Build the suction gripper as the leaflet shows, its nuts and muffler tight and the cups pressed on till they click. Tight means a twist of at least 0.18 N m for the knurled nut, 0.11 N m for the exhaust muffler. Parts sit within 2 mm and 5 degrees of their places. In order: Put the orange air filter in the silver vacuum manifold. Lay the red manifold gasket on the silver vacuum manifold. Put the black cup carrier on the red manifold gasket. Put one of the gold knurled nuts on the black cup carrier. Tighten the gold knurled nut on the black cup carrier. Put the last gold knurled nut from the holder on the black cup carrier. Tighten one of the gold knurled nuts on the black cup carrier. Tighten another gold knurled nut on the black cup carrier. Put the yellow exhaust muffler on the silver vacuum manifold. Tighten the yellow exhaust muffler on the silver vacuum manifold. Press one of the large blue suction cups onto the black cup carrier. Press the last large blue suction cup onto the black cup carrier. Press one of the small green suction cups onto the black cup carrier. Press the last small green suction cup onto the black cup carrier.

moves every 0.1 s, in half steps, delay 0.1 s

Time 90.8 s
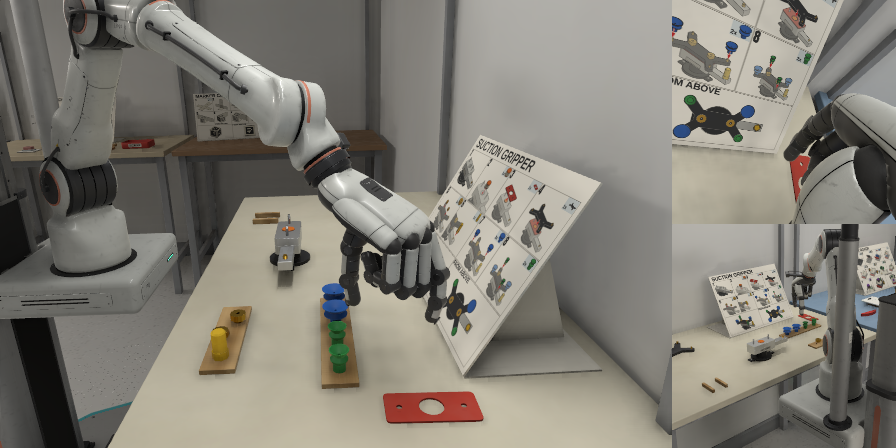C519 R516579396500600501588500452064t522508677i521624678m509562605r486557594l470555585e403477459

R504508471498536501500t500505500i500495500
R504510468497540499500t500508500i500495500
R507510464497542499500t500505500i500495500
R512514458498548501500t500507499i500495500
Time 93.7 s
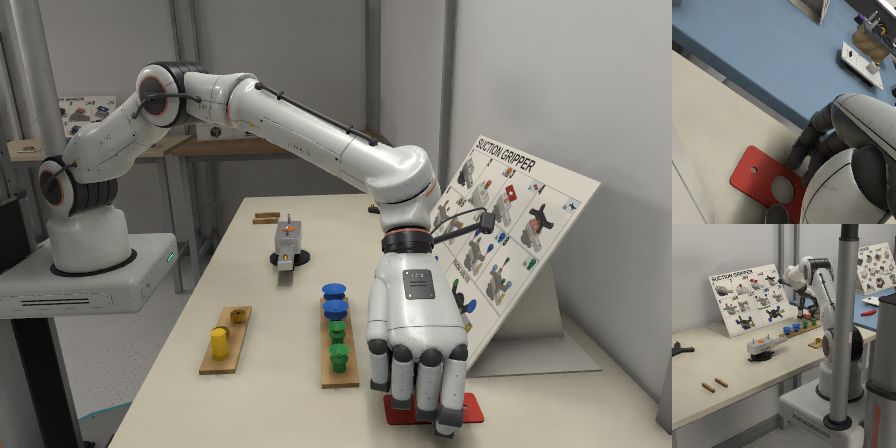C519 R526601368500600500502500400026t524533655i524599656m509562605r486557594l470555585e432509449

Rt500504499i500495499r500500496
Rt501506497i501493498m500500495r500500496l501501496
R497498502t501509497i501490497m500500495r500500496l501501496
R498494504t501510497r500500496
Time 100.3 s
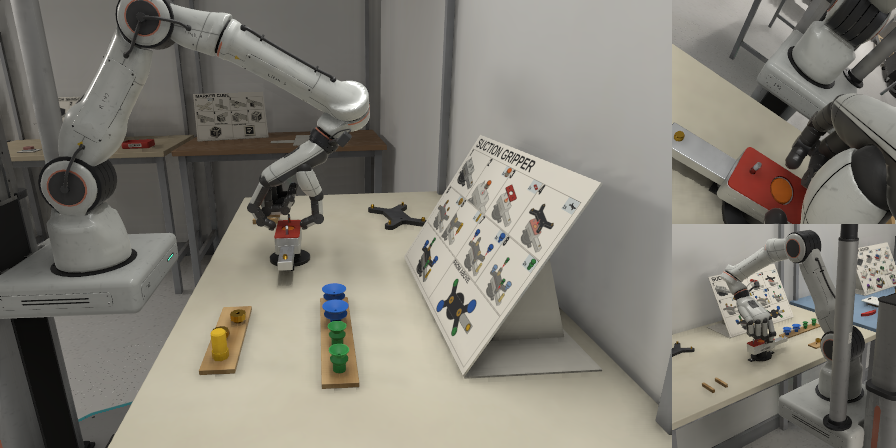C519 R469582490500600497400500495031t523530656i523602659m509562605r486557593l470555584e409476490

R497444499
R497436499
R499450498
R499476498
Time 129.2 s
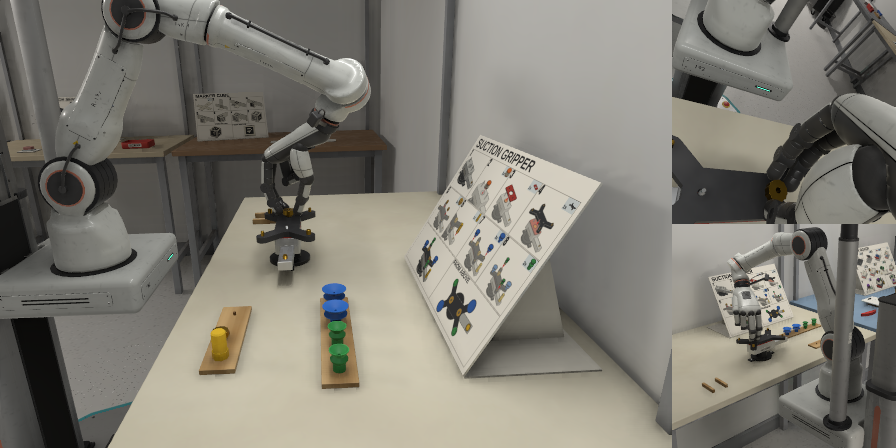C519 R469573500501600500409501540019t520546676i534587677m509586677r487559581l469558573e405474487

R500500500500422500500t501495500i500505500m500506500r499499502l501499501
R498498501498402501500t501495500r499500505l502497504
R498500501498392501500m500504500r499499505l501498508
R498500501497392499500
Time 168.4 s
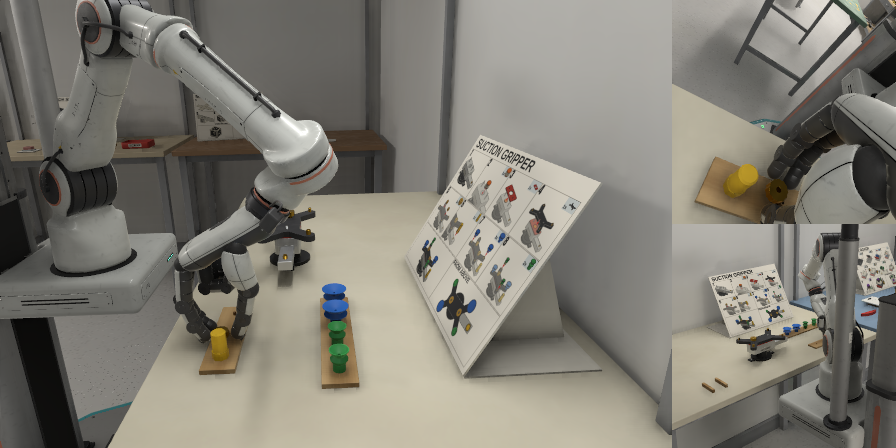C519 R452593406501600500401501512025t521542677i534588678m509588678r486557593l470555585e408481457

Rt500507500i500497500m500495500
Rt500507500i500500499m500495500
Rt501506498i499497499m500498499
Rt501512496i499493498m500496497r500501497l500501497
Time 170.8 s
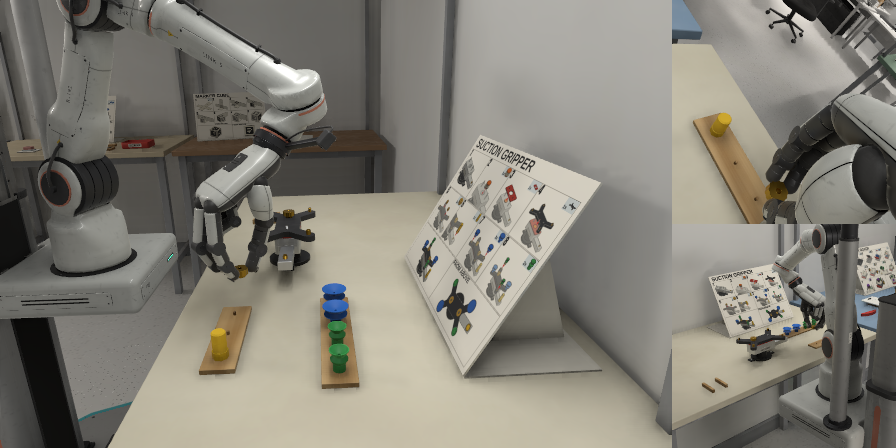C519 R457576429501600500420500440016t520547676i534584678m508584677r485561580l469560572e390468478

R515482575503426501500
R515482575503426501500
R515482575502426499500
R517484573502426499500
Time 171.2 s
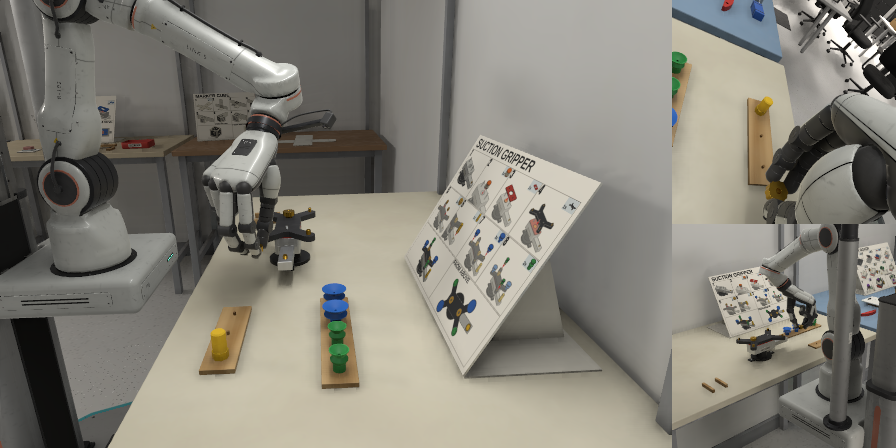C519 R461573445499600500466500406016t520547676i534584678m508584677r485561580l469560572e375465484

R517486573502426499500
R517486573503426498500
R517488573503426498500
R516490572503426498500
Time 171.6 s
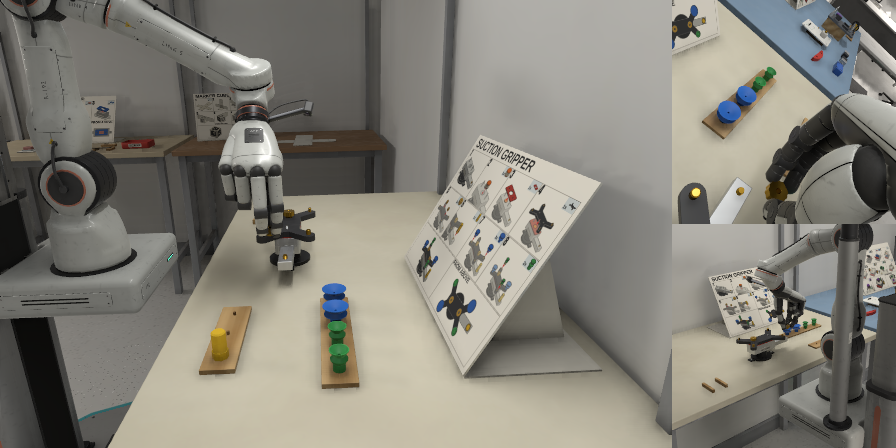C519 R465570462499600500522500403016t520547676i534584678m508584677r485561580l469560572e359464485

R516492572503428498500
R514492563503436498500
R514492551503446498500
R507494527503470498500
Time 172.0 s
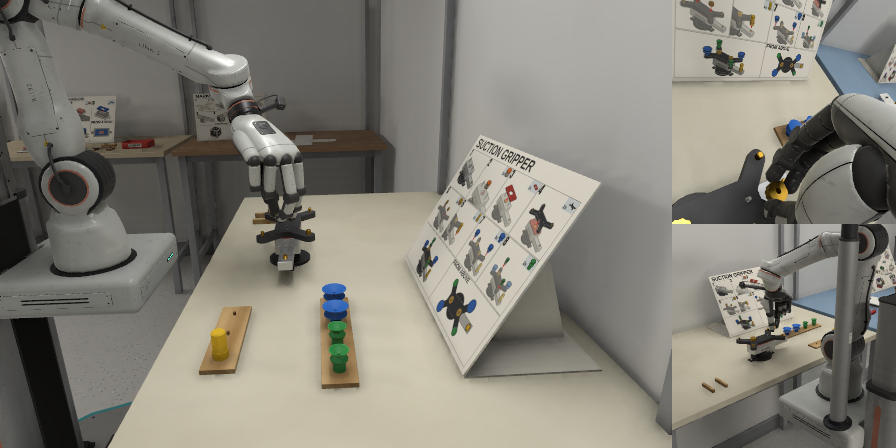C519 R469568478498600499570500428016t520547676i534584678m508584677r485561580l469560572e348465482

hold
hold
R501500497
R502502499
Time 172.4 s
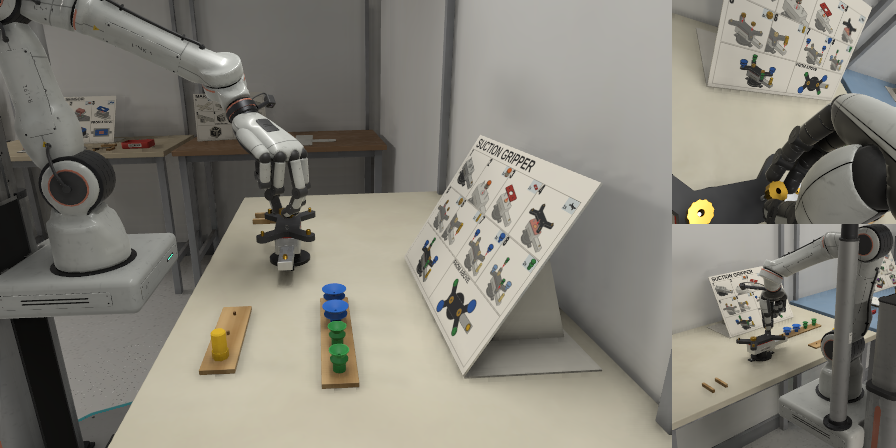C519 R470568482499600499579500438016t520547676i534584678m508584677r485561580l469560572e345466482

R502518499
R502534496503502501500
R502530496503508501500
R501516497500518500500
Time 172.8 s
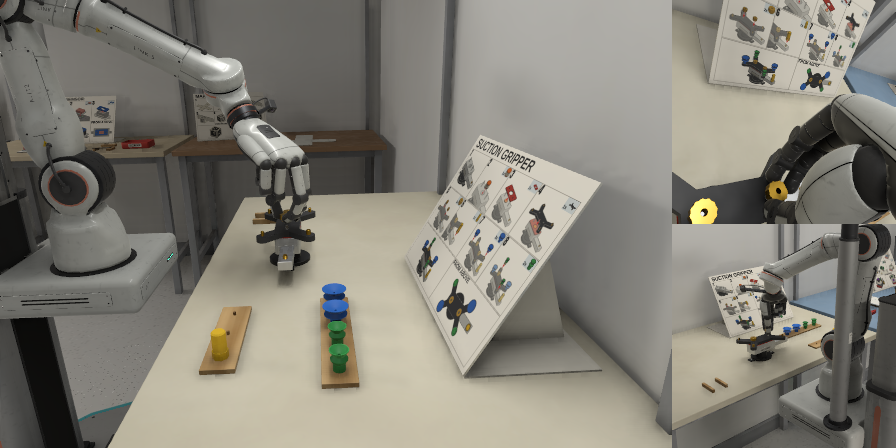C519 R470572481499600501578501438016t520547676i534584678m508584677r485561580l469560572e347465483

R499506498499544498500
R500504500500572500500
R500504500499592503500
R500504500499602503500
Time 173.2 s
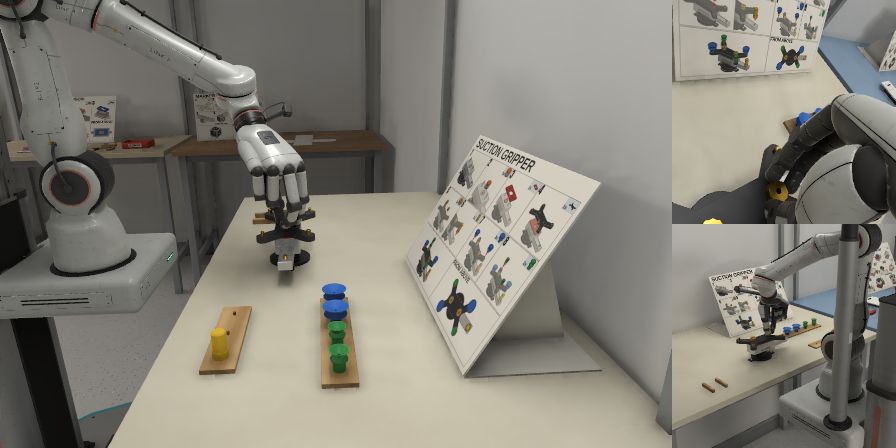C519 R470574481501600501554501416015t520547676i534584678m508583677r485561580l469560572e357464483

R500504500499610503500t504516496
R500502500501612504500
R500504500501612504500
R500504500502612503500
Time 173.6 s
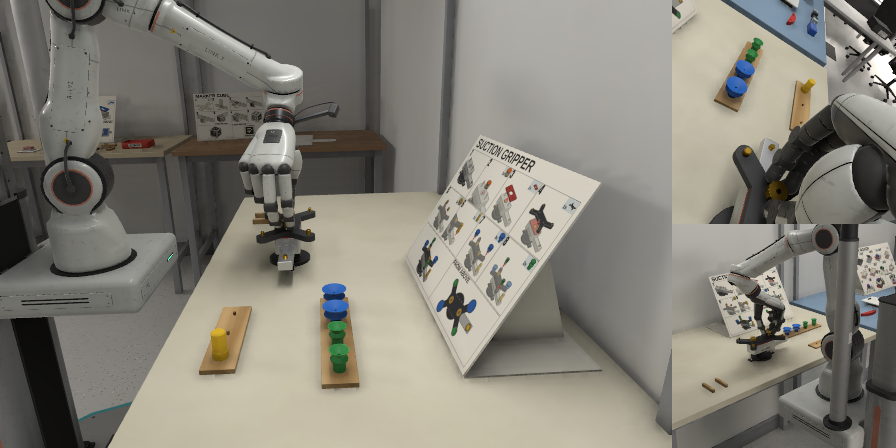C519 R470573481501600501476501403016t520546677i534584678m508583677r485561580l469560572e381466490

R499504498502612503500
R499504498502612503500
R499504498503612501500
R499504498503612501500
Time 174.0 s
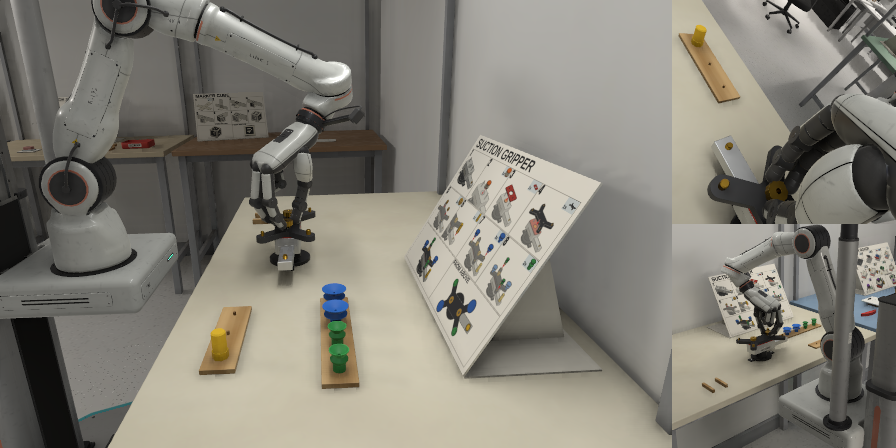C519 R470574481501600500411501454015t520546677i534584678m508583677r485561580l469560572e401472490

R499502498503608501500
R499502498503604501500
R498502497504584499500
R498502497504560499500
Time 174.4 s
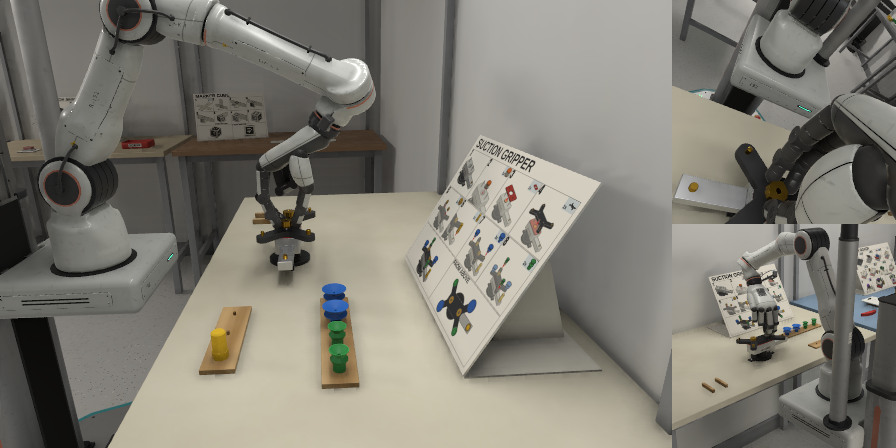C519 R470574481501600498406501534015t520547677i534584678m508583677r485561580l469560572e406475482

R497502499503534498500
R497502499
hold
hold
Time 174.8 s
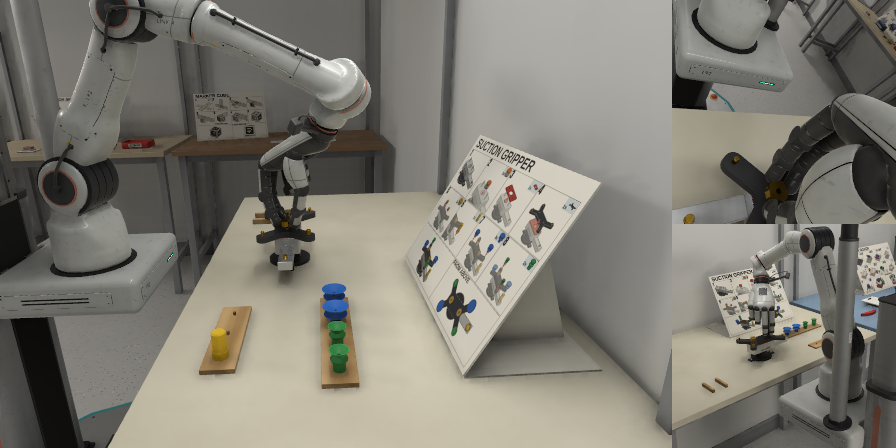C519 R470574481501600500420501560015t520546677i534583678m508583677r485561580l469560572e404474479

R499500498500496500500t502509498i499495498m500497499
R502500499500494500500t499500500i500499500m500499500
R502500499500492500500t500499500i500501500m500501500
R499500498500486500500t500498500i500501500m500501500
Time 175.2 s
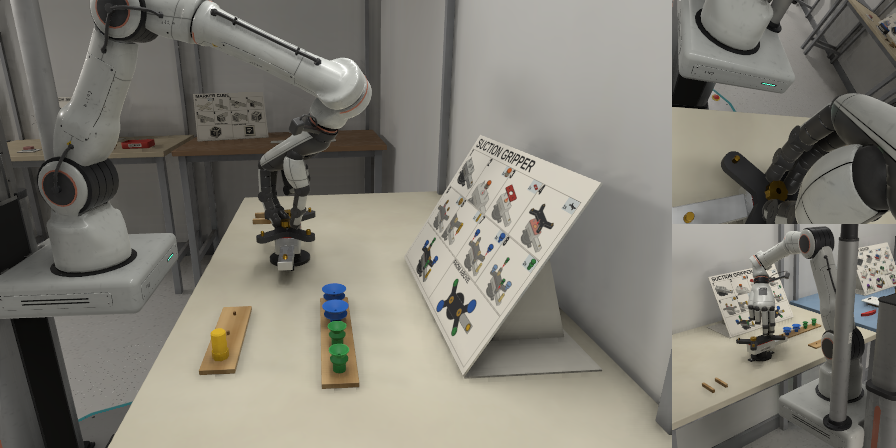C519 R470574481501600500418501558016t520546677i534585678m508583677r485561580l469560572e405474479

R499502498500456500500t500498500i499502500m500502500
R500500500500422500500t500497500i500502500m500503500
R499498503499400498500t501494500i500508500m500508500r500497504l501497503
R498498501499392498500t501496500i500508499m501509500r501496505l500498504
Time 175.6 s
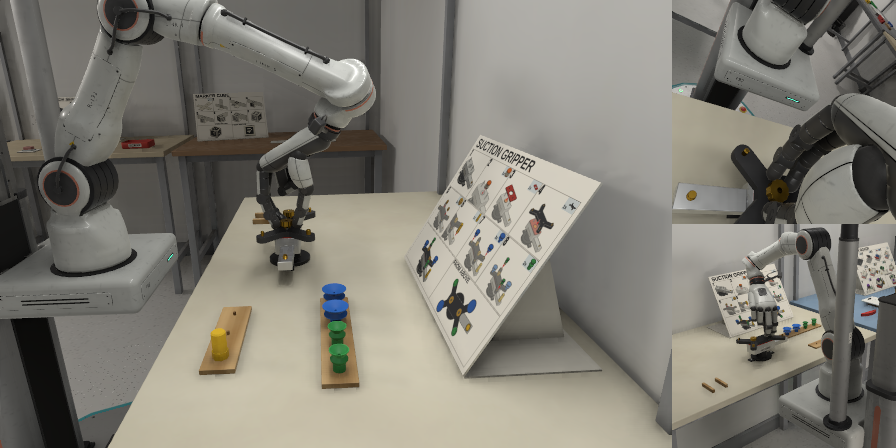C519 R470574480501600501404501528022t520544677i534588679m508586678r485561580l469560572e407475482

R498498501498390501500i500506499r500497509l501497508
R498498501497390502500i500501500m501502500r500499506l501499505
R498498501496390501500m500499500
R498498501497392499500i500498500r500500503l501500502
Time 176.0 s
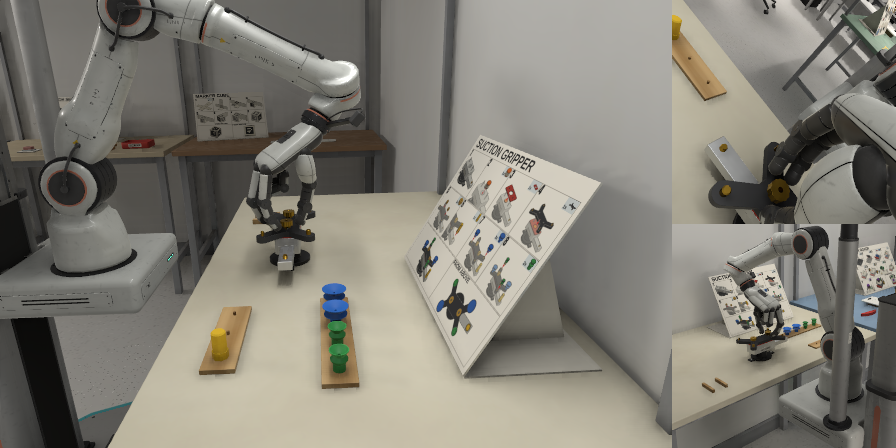C519 R471574481500600502420501439034t521540677i534594678m509595678r486557588l469556580e397470491

R496496501499390498500r500500503l500500502
R496496501499390498500r500500503l500500502
R497496499499392498500r500500503l500500503
R497496499499394498500
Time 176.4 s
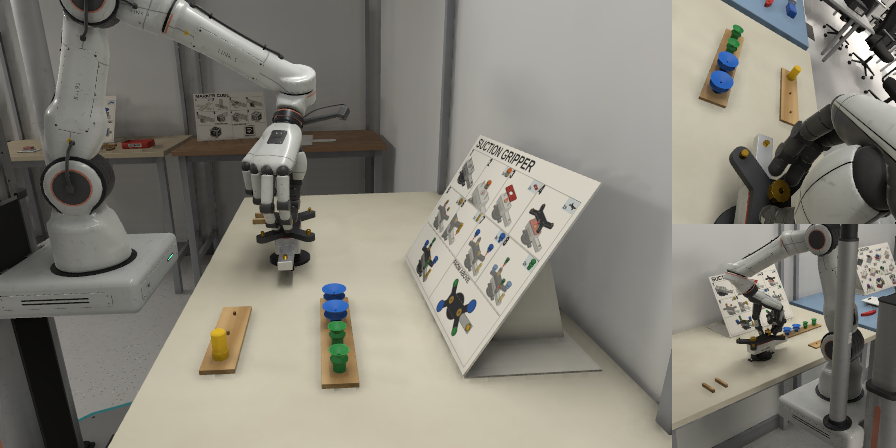C519 R471574481499600502482502402032t521540677i534593678m509593678r486557591l469556582e381466490

R494496499499394498500r500500502
R494496499501406497500t501504500i500498500m500498500l501499501
R497498499499440496500t501509500i500492500m500492500
R497498499499476496500t500512500i500489500m500488500
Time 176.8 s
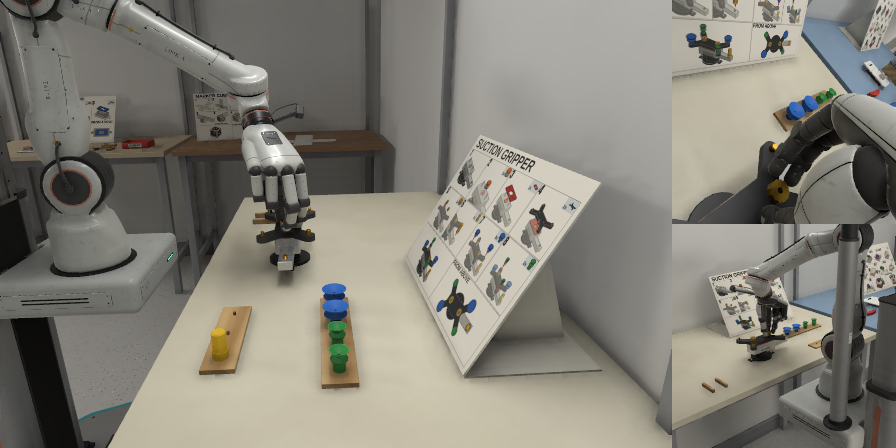C519 R470574481498600501556502417031t521540677i534593678m509593678r486557594l469556584e358464484

R500498500501492497500t500503499i500499500m500499500r500500499
R500498500502502499500t500507498i499499499m500499499r500500497l500501497
R500498500502540499500t501513495i498497498m500497497r500500496l501500496
R502498499500580500500t501515495i499494498m500494497r500500496l501501496
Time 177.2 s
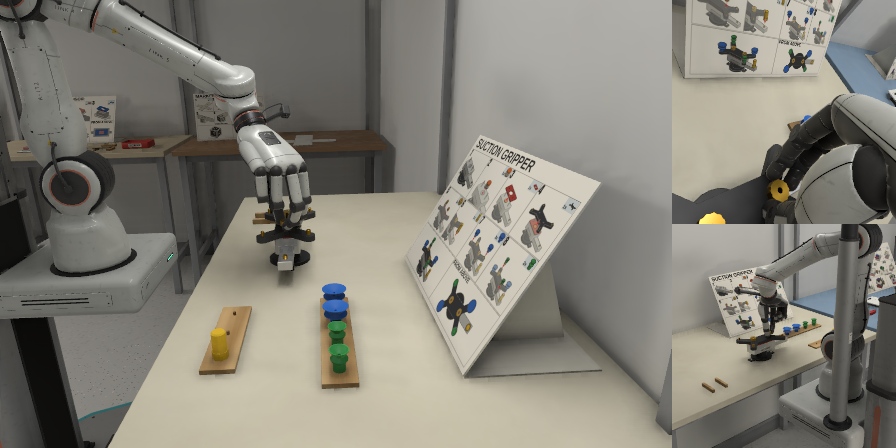C519 R470574481499600501561501421019t521547676i534587678m509587678r486557592l470556583e357464483

R503500498498602501500t502515496i499493498m499493498r500500496l501501496
R503500498498612501500i499493498m499494498r500500496l501501496
R502498499499614503500r500501496
R502500499502614503500r500501496l500501497
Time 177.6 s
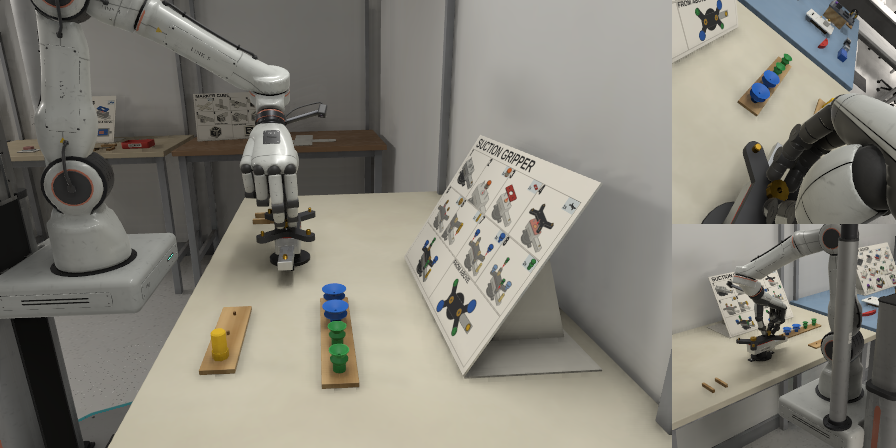C519 R470574481501600501488501401016t521548676i533586677m508585677r486557587l470557578e381466490

R501500497502614503500r500501496l500501497
R501500497501614502500r500501496l500501497
R501500497501616502500r500501496l500501497
R501500497501616502500
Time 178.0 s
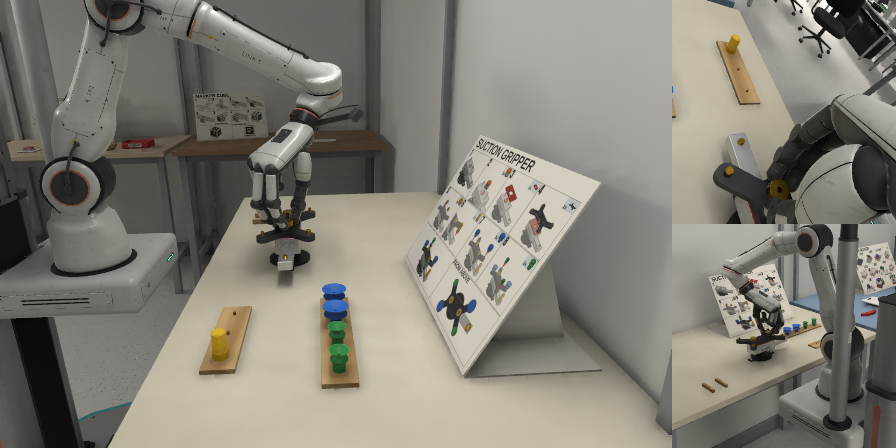C519 R471574481502600500423501437016t521548676i533586677m508586677r486558583l470558575e397471491

R499500498503614501500r499502498l500501498
R498500497504612499500
R498500497504606499500
R497500499504594499500t502511497i499495499m500496499r500501499
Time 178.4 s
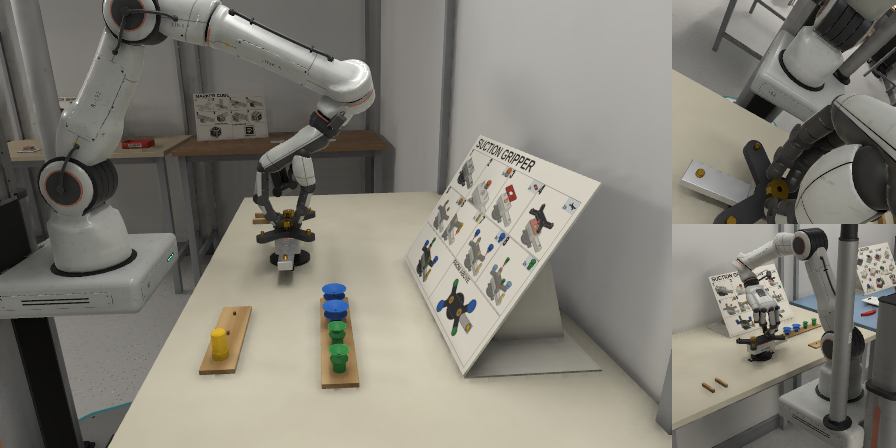C519 R471574480501600499402501518016t521548676i533586677m508586677r486559580l469559572e407475484

R497498499504554499500t501504499i500498500m500499500r501500500
R497498499503514498500t500499500i500501500m500501500r500499500
R497500499502496499500t500499500i500501500m500501500
R498500501502486499500t500498500i500502500m500502500
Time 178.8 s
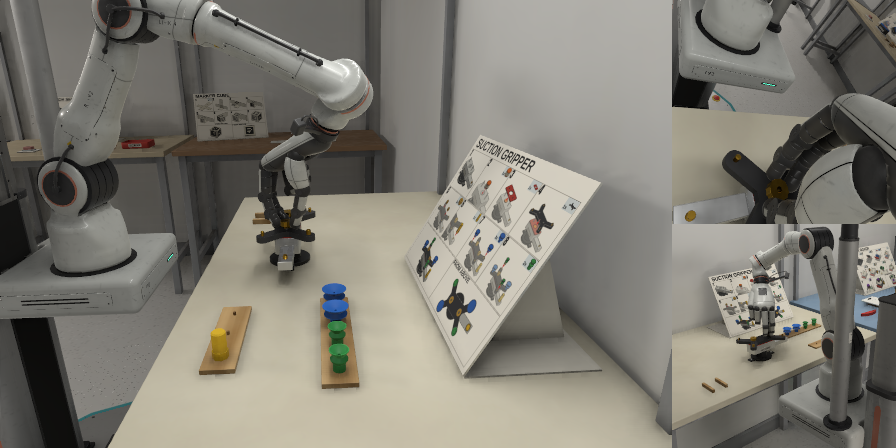C519 R470574480500600500419501558018t521547677i534587678m508586677r486559580l469559572e405474479

R498500501502456499500t500498500i500503500m500503500
R498498501499422498500t500494500i500506500m500506500r500500502l500499502
R499498503497402499500t500493500i500505500m500504500r500499506l500499504
R499500503498394501500t500496500i500502500m500503500r500499505l500498504
